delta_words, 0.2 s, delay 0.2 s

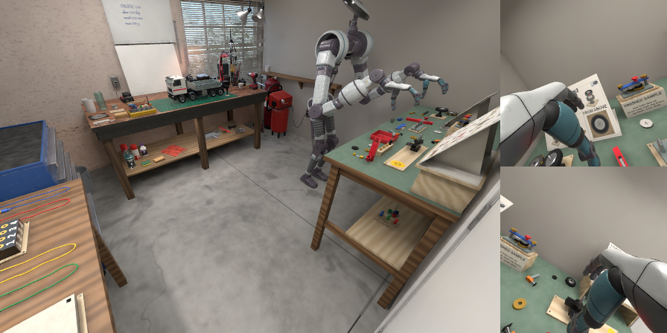R 966 394 1297, 28 89 -37, 55 -46 -70, 102, tips 22 -4 153, 30 119 155, 6 118 154. L 1388 407 1623, 24 90 -36, -70 42 58, 105, tips 22 5 153, 30 -118 155, 5 -123 155. Base. Camera 1474, 0 55 84, 100 0 0

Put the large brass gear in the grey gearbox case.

R right 0 close 31t499517500i500485500m500482500 L left 1 down 23 near 9 tipaway 6 cw 18 tipright 1 close 26t500489500i500518500m500518500
